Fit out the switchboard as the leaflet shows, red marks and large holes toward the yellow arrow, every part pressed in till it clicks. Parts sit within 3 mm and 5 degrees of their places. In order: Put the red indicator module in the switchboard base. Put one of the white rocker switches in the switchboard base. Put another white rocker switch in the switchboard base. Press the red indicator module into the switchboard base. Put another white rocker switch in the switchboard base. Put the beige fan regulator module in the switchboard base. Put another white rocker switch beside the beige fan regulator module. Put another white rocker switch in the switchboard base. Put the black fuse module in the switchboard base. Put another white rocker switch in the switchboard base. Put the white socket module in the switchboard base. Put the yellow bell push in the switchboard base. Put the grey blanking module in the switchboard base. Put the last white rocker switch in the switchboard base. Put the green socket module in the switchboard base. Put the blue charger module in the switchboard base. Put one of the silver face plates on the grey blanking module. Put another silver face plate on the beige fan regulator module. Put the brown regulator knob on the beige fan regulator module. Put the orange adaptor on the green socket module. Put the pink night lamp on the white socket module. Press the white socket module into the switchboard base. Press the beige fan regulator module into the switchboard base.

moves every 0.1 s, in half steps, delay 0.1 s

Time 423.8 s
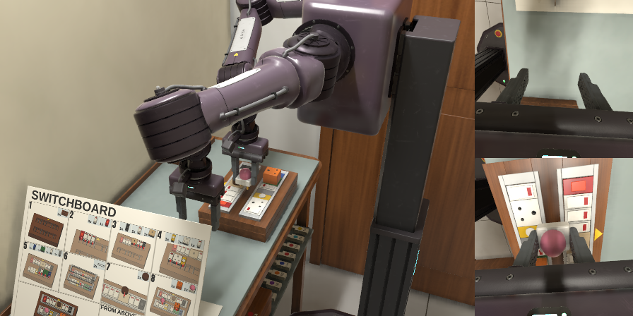C532 R506702539500600500408500540041e511606606 L476690484500600500408500539069e477590418

R538518471
R522510484
R508502496502500501500
hold
hold
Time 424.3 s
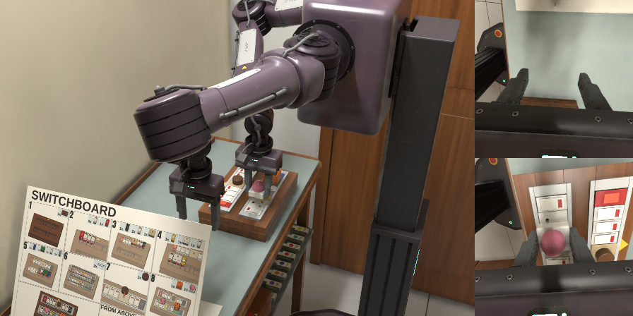C532 R511705534499600501408499540041e510609602 L476690484500600500408500539069e477590418

R502508501
R500514503
R500510503
hold
hold
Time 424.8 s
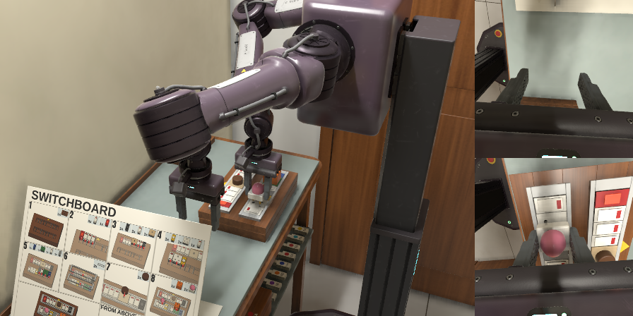C532 R511707534499600501408499540041e511610602 L476690484500600500408500539069e477590418

hold
R503502500500498500500
R501504498
R501504498
R502506501
R502506501
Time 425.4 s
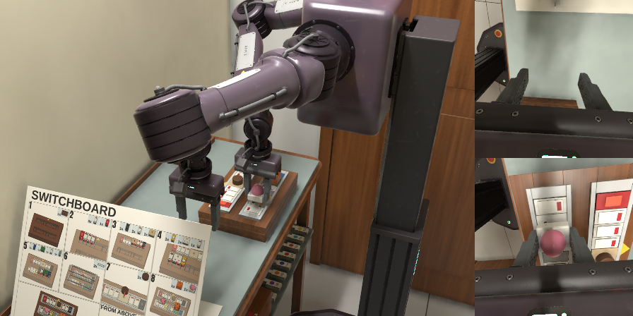C532 R511708534500600501408499539041e510611601 L476690484500600500408500539069e477590418

R502506501
hold
hold
hold
R503502502
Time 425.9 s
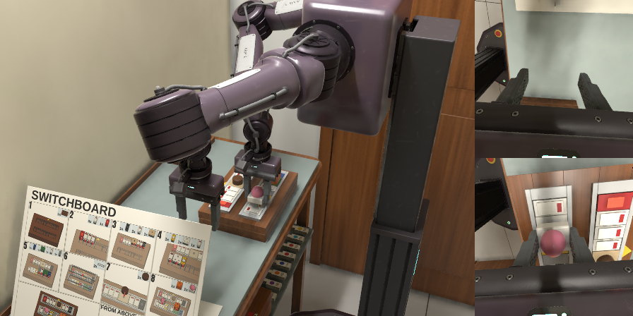C532 R511709534500600501408499539041e511611601 L476690484500600500408500539069e477590418

R502504504500502500500
R502508504
R503508502e498498496
R503504502500500500500
hold
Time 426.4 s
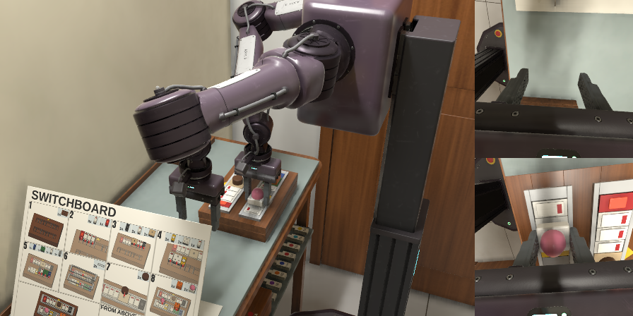C532 R511711534500600500408500539041e511611601 L476690484500600500408500539069e477589418

hold
R502504504
R502506504
R502508504
R504508505
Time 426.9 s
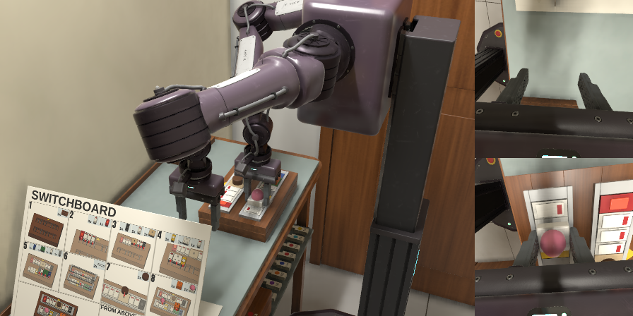C532 R511712534500600500408500539041e511612601 L476690484500600500408500539069e477589418

R504510505
R505514503
R503516502
R503520502
R502522504
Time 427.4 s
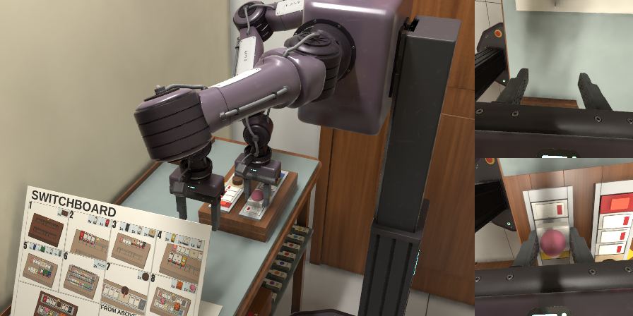C532 R511712534500600501408499540041e511612600 L477690484500600500408500539069e477589418

R502526504
hold
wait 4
R502520504
R502516504
R502510504
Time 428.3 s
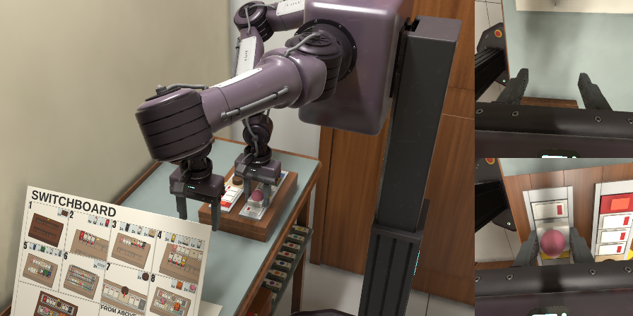C532 R511712534500600500408500540041e511612601 L477690484500600500408500539069e477590418

R502506504
R502504504
hold
hold
R502504504500500500509
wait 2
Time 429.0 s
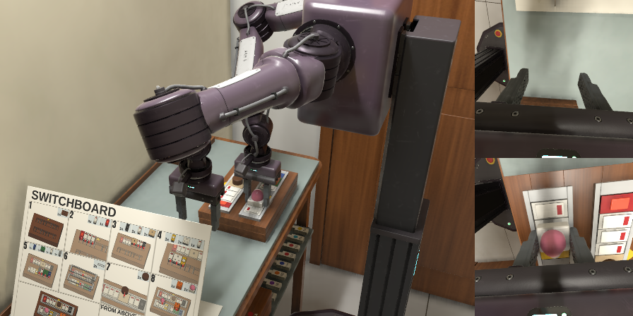C532 R511712534500600500408500540041e511612601 L476690484500600500408500539069e477589418

hold
hold
hold
hold
R502502504
R502500504
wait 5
R502498504
hold
hold
hold
R503498502
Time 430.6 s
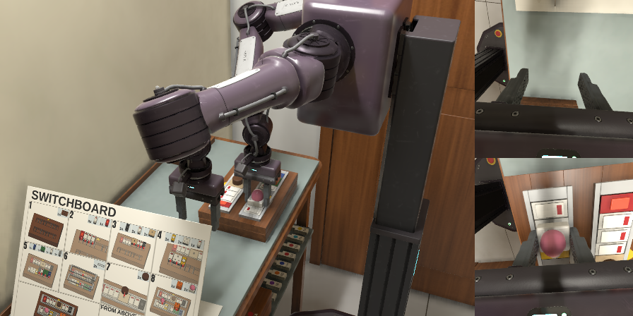C532 R511712534500600500408500540042e511612601 L476690484500600500408500539069e477589418

hold
hold
hold
R502498501
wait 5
R503498500
hold
hold
hold
R502498501
R502496501
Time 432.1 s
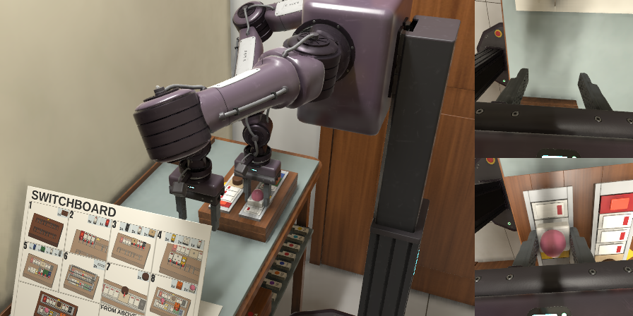C532 R511712534500600500408500540042e511612601 L476690484500600500408500539069e477589418

hold
hold
hold
R502498501500500500490
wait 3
R502496501
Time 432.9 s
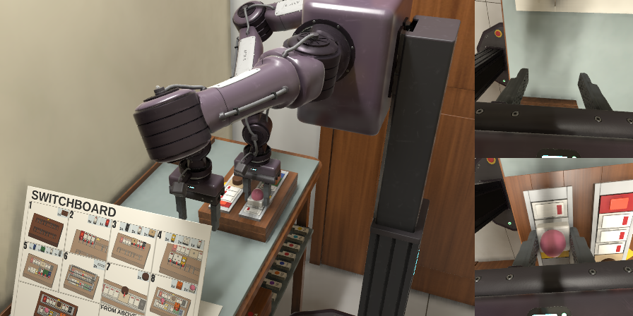C532 R511711534500600500408500540041e511612601 L476690484500600500408500539069e477589418

R502492501
R503488500
R503484500
R504482501
R503480502
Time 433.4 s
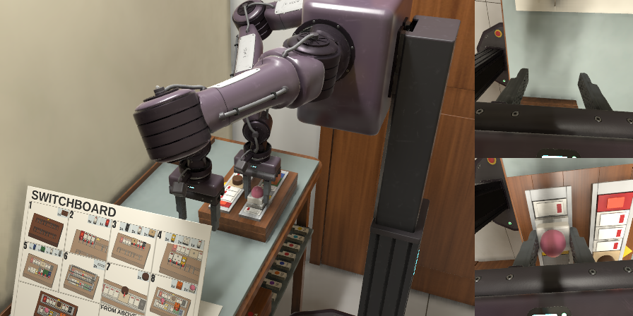C532 R511708534500600500408500540041e511611601 L476690484500600500408500539069e477589418

R503478502
R502478501
R502476501e492476497
R502474501e489466495
R502474501
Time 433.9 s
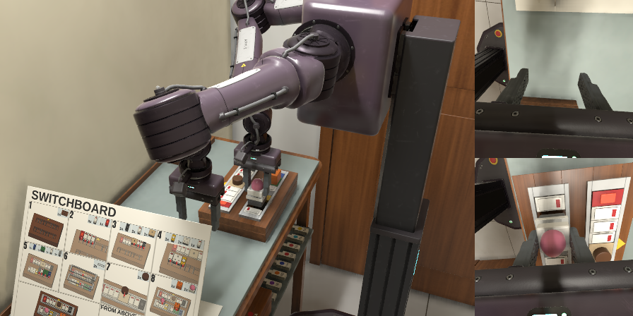C532 R511702534500600500408500540041e509605601 L476690484500600500408500539069e477590418

R503476500e494472498
R503484502
hold
hold
hold
R503512500
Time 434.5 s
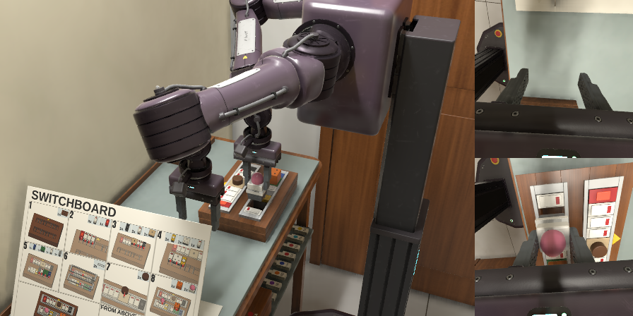C532 R511699534500600500408500540041e508601601 L476690484500600500408500539069e477590418

R503522500
R503524500
R503520500
R504518501
R502514501
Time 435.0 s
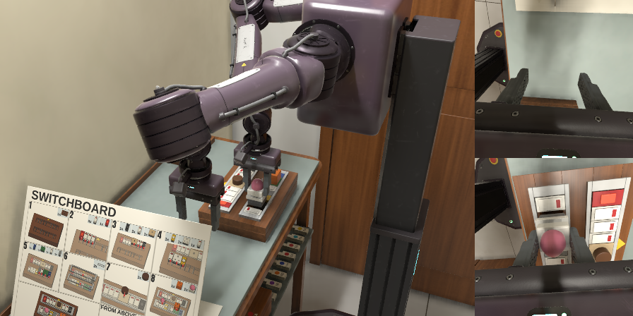C532 R511704534500600500408500540041e509605600 L476690484500600500408500539069e477590418

R502512501
R503512500
R504514501
R503512502
R502506501
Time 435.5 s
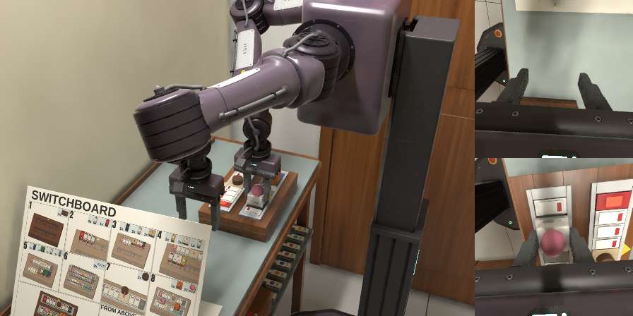C532 R511709534500600500408500540041e509607600 L476690484500600500408500539069e477590418

hold
hold
R503500500
R503504500
R504504501
R504504501
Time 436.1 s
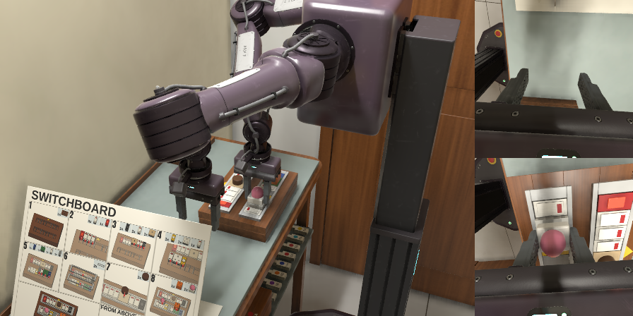C532 R511710534500600500408500540041e509608599 L476690484500600500408500539069e477590418

R504506501
R503506500
hold
hold
hold
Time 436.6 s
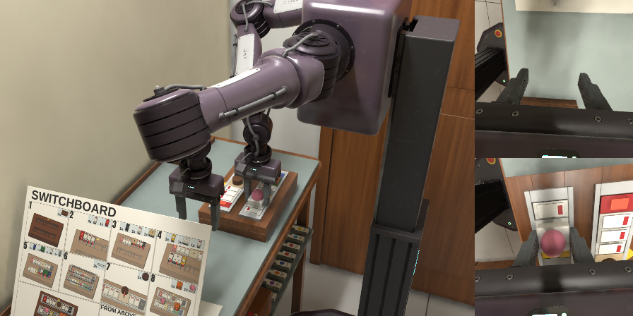C532 R511711533500600501408500540041e509609599 L476690484500600500408500539069e477590418

R502500501
R500502503500498500500
R500502503
R500502503
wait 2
R502506501
R502510501
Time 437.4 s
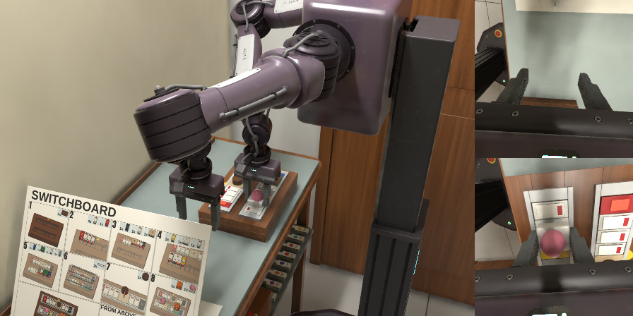C532 R511712534501600500408500539041e509609599 L476690484500600500408500539069e477589418

R502510501
R502514501
R502518501
R502522501
R502526501
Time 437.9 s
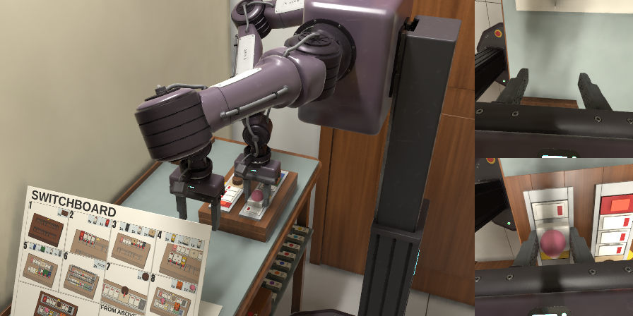C532 R511712534500600500408500539041e509609599 L477690484500600500408500539069e477589418

R502528501e500510493
hold
hold
hold
R503528502
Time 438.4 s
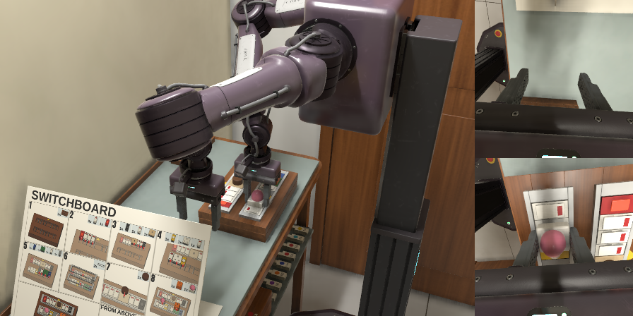C532 R511712534500600501408500539041e509609599 L477690484500600500408500539069e477589418

hold
hold
R502522501
R502516501
R502510501
R502504501
R502502501
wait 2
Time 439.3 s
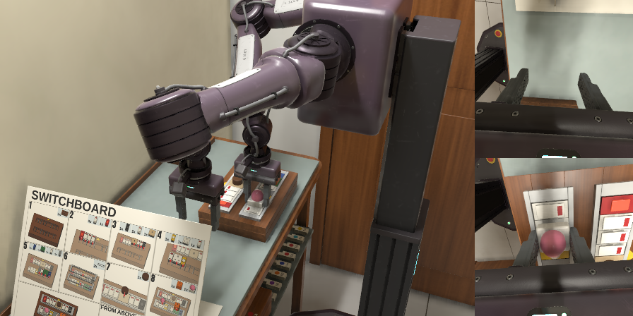C532 R511712534500600501408500539041e509609599 L476690484500600500408500539069e477589418

R502502501500500503509
hold
R502502501500500500500
hold
hold
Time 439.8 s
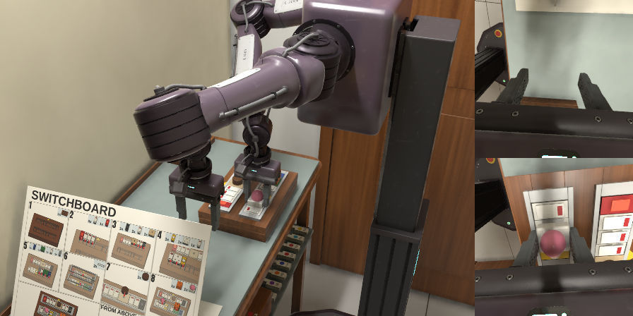C532 R511712534500600501408500539041e509609599 L476690484500600500408500539069e477589418

R502502501500500500509
hold
hold
R502500501
R502498501
R502498501499500502509
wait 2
R502498501502500501500
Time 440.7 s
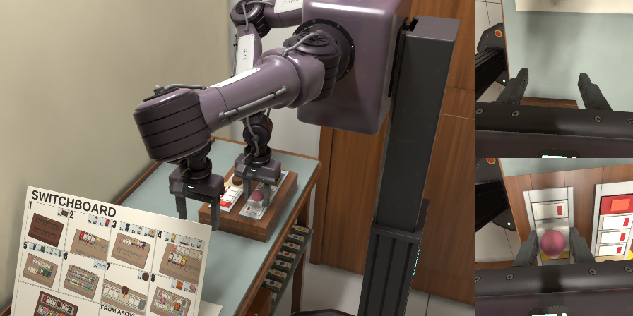C532 R511712534500600500408500539042e509609599 L476690484500600500408500539069e477589418

hold
R502498501
hold
hold
R502498501
hold
R503496500
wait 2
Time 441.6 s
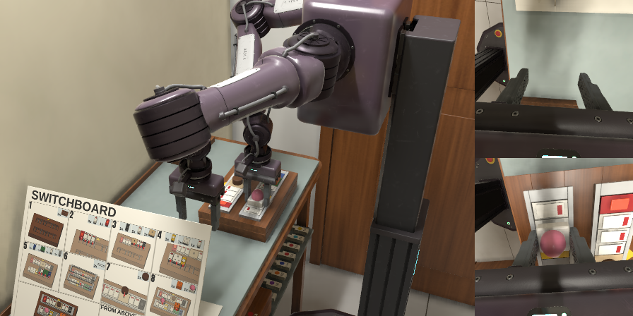C532 R511711534500600501408499539042e509609599 L476690484500600500408500539069e477589418

R503500502
R503500502500500500490
hold
hold
hold
hold
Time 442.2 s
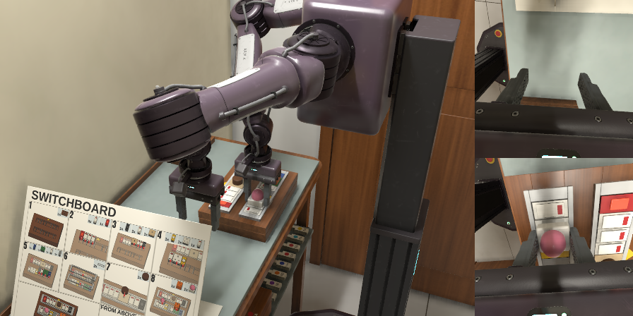C532 R511712534500600501408499539041e509609599 L476690484500600500408500539069e477589418

R502494501
R502488501
R503484502
R503484502
R503480502
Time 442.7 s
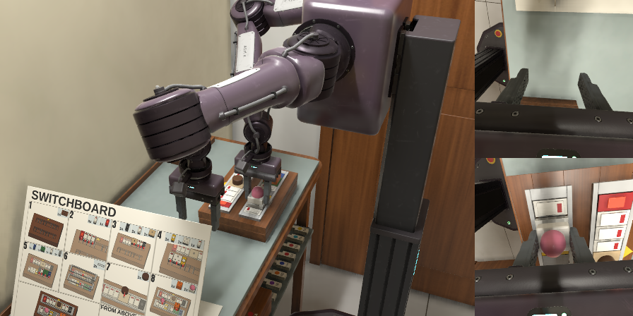C532 R511709534500600501408499539041e509607600 L476690484500600500408500539069e477589418

R503476502
R503474502
R504474501
R503474500
R502476501e496480502
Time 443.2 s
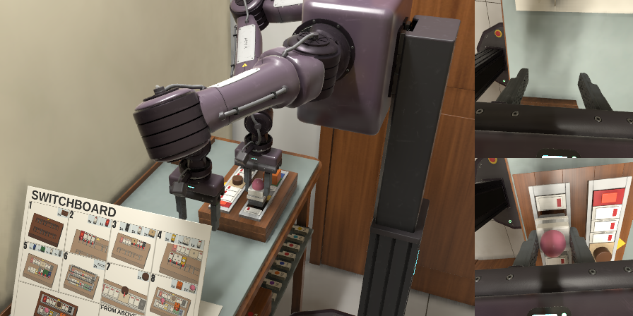C532 R511702534500600501408499539041e509604601 L476690484500600500408500539069e477589418

R503484502
R504496501
R503510500
R503520500
R502522501
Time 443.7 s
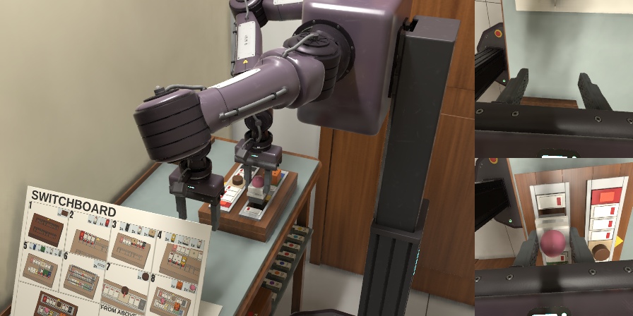C532 R511703534500600501408499539041e508603600 L476690484500600500408500539069e477590418

R502520501
R503518500
R502518501
R502518501
R504514501
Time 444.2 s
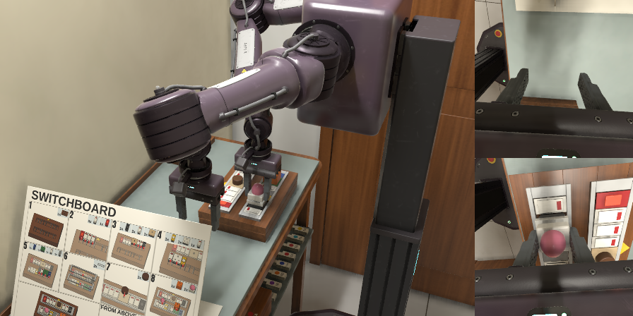C532 R511708534500600501408499539041e509607600 L476690484500600500408500539069e477590418

R503508502
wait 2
R503500502500500500500
hold
R502502501
R502504501
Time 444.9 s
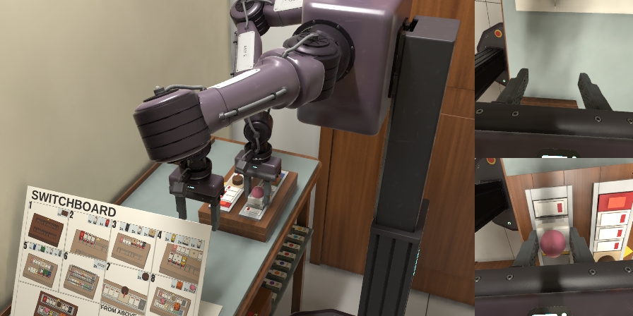C532 R511710534500600500408500539041e509608600 L476690484500600500408500539069e477590418

R503504500
R502504501500500500500
R502504501
R502504501
hold
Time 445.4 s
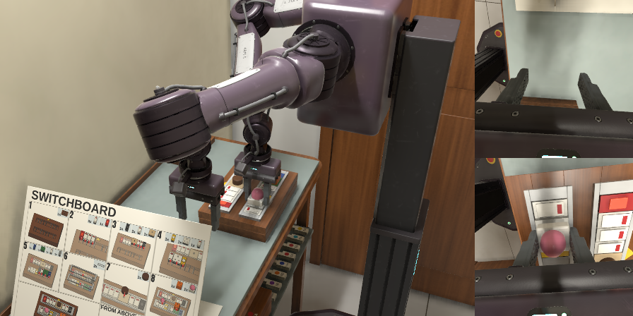C532 R511711534500600500408500539041e509609599 L476690484500600500408500539069e477590418

R502500501
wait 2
R502500501
R503502500
R503502500
R503502500
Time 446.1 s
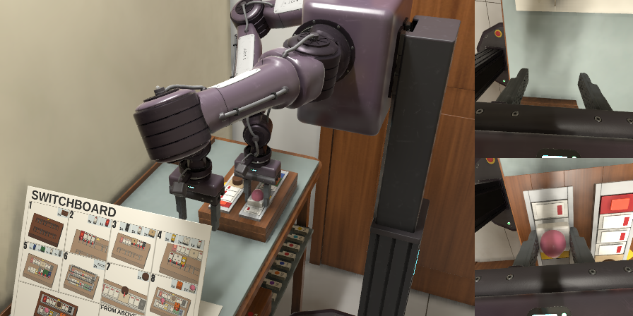C532 R511712534500600501408500539041e509609599 L476690484500600500408500539069e477590418

R503504500
R503506500
R502508501
hold
R502510501
hold
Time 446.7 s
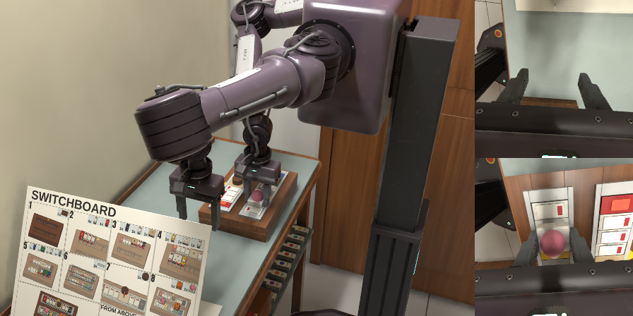C532 R511712534500600501408500539041e509609599 L477690484500600500408500539069e477590418

hold
R502512501
R502516501
R502520501
R502522501
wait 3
R502522501500502500509
hold
hold
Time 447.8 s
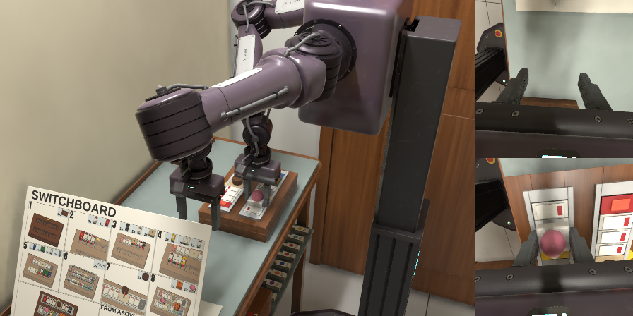C532 R511712534500600501408500539041e509609599 L477690484500600500408500539069e477590418

hold
R503524500500500500509
R503526500
R503530500
R503532500
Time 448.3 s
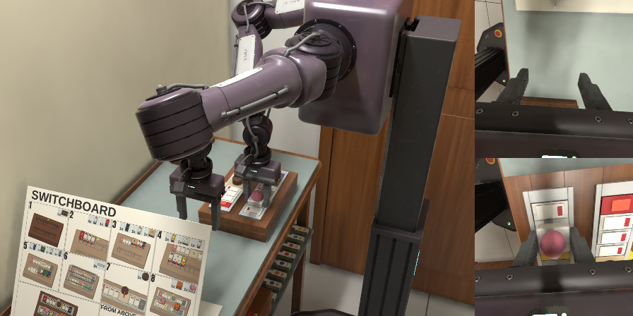C532 R511712534500600500408500539042e509610599 L477690484500600500408500539069e477590418

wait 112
R503528500
R503524500
R503518500
R503512500
R502508501
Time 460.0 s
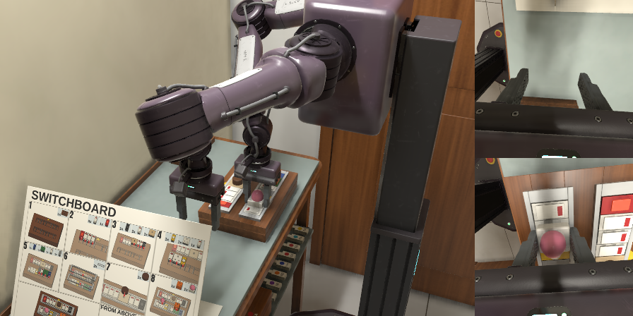C532 R511712534500600500408500539042e509610599 L476690484500600500408500539069e477590418

R502504501
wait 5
R502502501
R503500500
hold
hold
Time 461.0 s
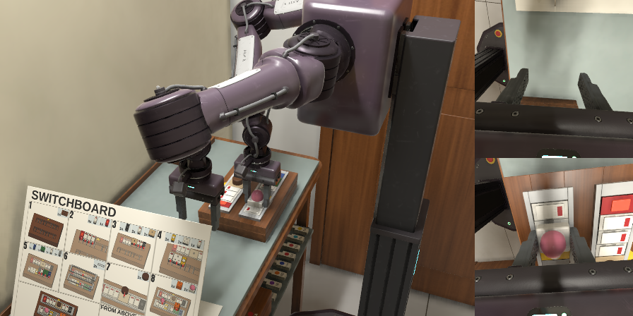C532 R511712533500600501408500539042e509610599 L476690484500600500408500539069e477590418

hold
hold
hold
R504500501
hold
hold
R503500502
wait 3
R503498502
Re497494498
hold
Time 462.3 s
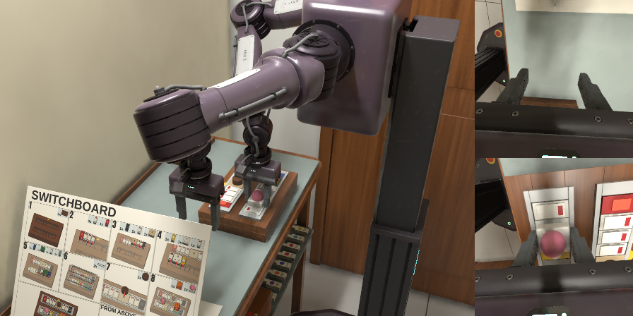C532 R511712534500600500408500539042e509609599 L476690484500600500408500539069e477590418

hold
hold
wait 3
R502494501
R502490501
R502488501
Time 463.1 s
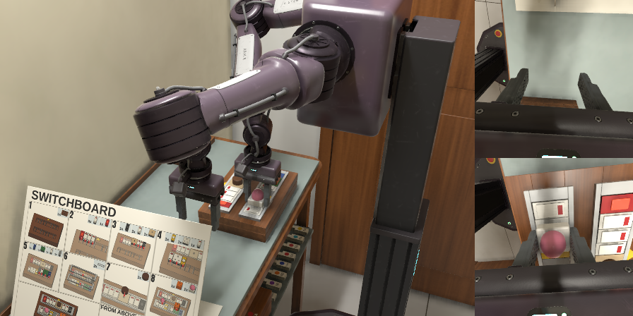C532 R511711534500600501408500539042e509608599 L476690484500600500408500539069e477590418

R504488501
R504486501
R502482501
R502478501
R500476500
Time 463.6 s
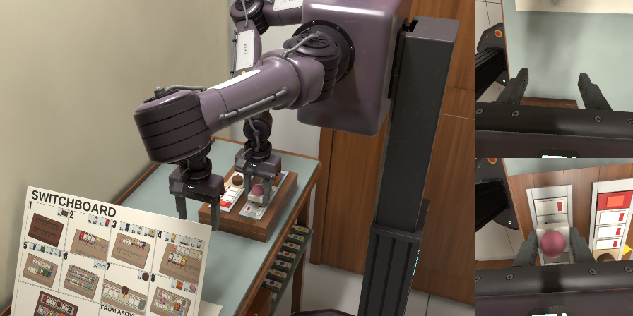C532 R511707534500600501408500539042e509606600 L476690484500600500408500539069e477590418

R502476501
R503478500
R503486500
hold
R503506500
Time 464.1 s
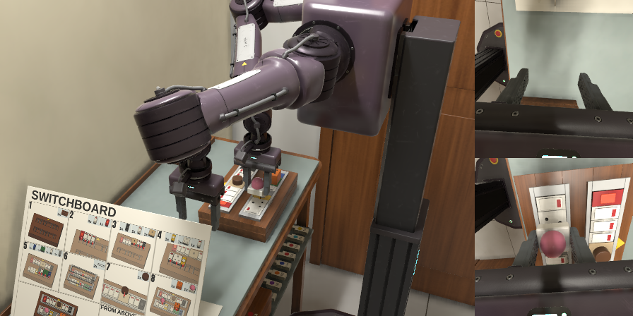C532 R511703534500600501408500539042e508604600 L476690484500600500408500539069e477590418

R503512500
R502514501
R502514501
R502514501
R503514500
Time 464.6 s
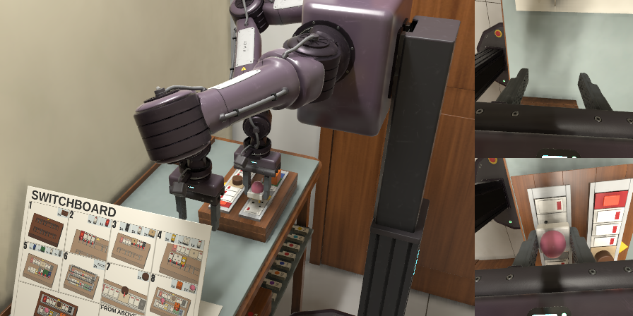C532 R511707533500600501408500539042e509606600 L476690484500600500408500539069e477590418

R503508500
R502502501
hold
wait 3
R503502502
hold
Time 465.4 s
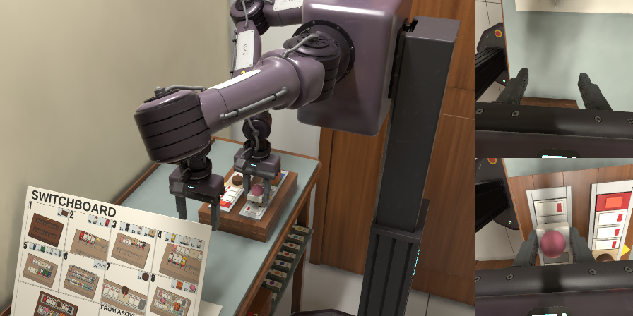C532 R511708533500600501408500539042e509607599 L476690484500600500408500539069e477590418

R503504502
R503504500
R503504500
R502504501
hold
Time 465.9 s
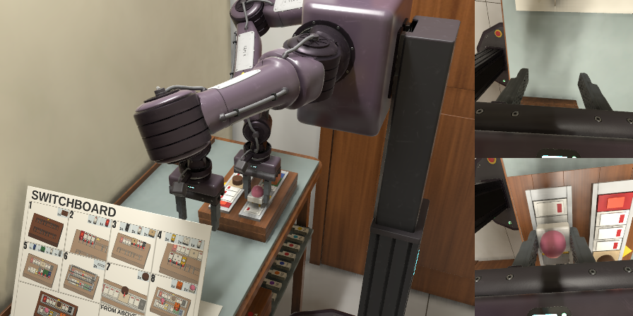C532 R511709533500600501408500539042e509608599 L476690484500600500408500539069e477590418

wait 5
R502498501
hold
hold
R502500501500500503500
R502502501
R502504501
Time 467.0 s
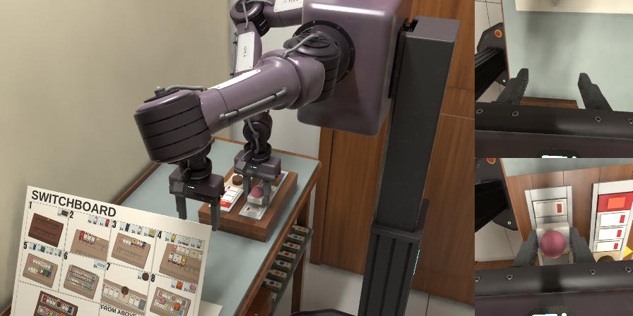C532 R511710534500600501408499539042e509608599 L476690484500600500408500539069e477590418

R502506501
R503506502
R503506502
hold
hold
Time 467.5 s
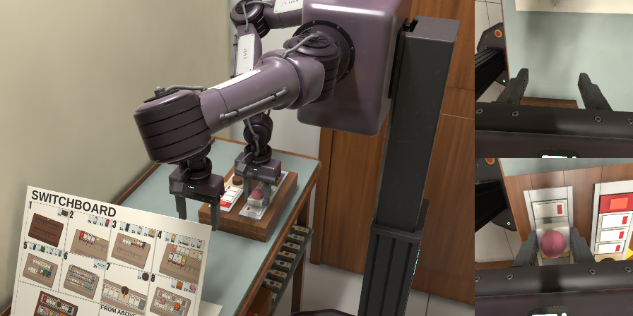C532 R511711534499600501408499539042e509609599 L476690484500600500408500539069e477590418

hold
R502502501e498494496
R502504501
R502504501
hold
R504500501
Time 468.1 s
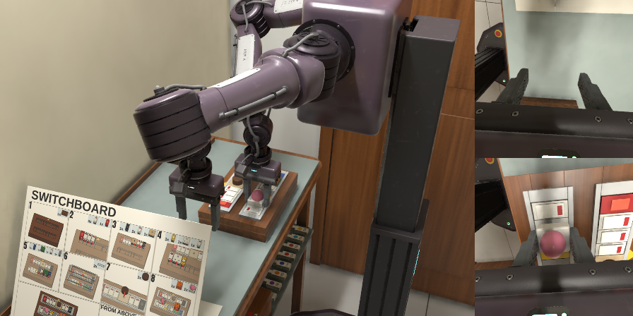C532 R511712534500600501408499539042e509609599 L476690484500600500408500539069e477589418

hold
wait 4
R503502500
hold
hold
hold
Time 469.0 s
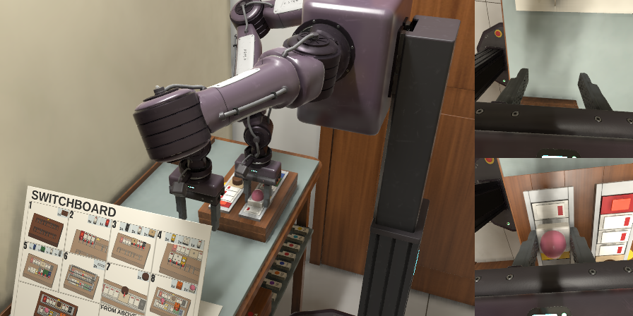C532 R511712534500600501408499539042e509609598 L476690484500600500408500539069e477589418

R502500501
R500500500
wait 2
R500500500500500500514
R500500500500500500504
hold
